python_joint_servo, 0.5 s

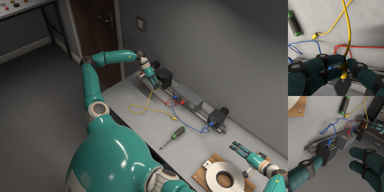R joints 70 119 -55 99 -3 66 57, 463 -345 185, 26 85 -46, -39 53 75, 40, tips 0 -29 145, 12 28 147, -12 28 147. L joints 104 93 -68 102 -49 69 102, 507 229 129, 6 -59 -81, 35 77 -54, 4, tips 0 24 149, 12 3 138, -12 2 139. Torso joints 383. Base. Camera -223 -441 1165, 45 49 -75, 73 -68 0
right.servo_j([1.230, 2.068, -0.964, 1.729, -0.050, 1.148, 0.988])
right.gripper.move(0.040)
right.move_thumb(0.000, -0.029, 0.145)
right.move_index(0.012, 0.028, 0.147)
right.move_middle(-0.012, 0.028, 0.147)
left.servo_j([1.817, 1.617, -1.191, 1.789, -0.861, 1.202, 1.773])
left.gripper.move(0.004)
left.move_thumb(0.000, 0.024, 0.149)
left.move_index(0.012, 0.003, 0.138)
left.move_middle(-0.012, 0.002, 0.139)
torso.move(0.383)
base.move(0.000, 0.000, 0.000)

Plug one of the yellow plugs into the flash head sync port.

right.servo_j([1.233, 2.072, -0.960, 1.729, -0.050, 1.150, 0.992])
right.move_index(0.012, 0.028, 0.146)
right.move_middle(-0.012, 0.028, 0.146)
left.servo_j([1.672, 1.686, -1.310, 1.626, -0.516, 1.090, 1.574])
left.gripper.move(0.000)
left.move_thumb(0.000, 0.011, 0.145)
left.move_index(0.012, 0.010, 0.133)
left.move_middle(-0.012, 0.013, 0.133)
torso.move(0.382)
